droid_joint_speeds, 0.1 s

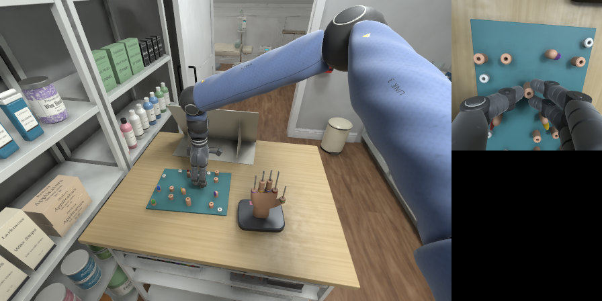R joints 106 8 -121 92 -61 18 2, 762 77 938, -6 1 -100, -99 14 6, 8, tips 0 -16 177, 15 15 178, -15 14 178. Torso joints 741. Camera 145 -5 1569, 79 -2 -62, -3 -100 0

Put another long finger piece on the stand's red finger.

[0.16, 0.04, 0.03, 0.10, -0.08, 0.12, -0.01, 1.00, 0.000, 0.010, -0.004, 0.000, 0.000, 0.000, 0.000, -0.010, -0.004, -0.005]
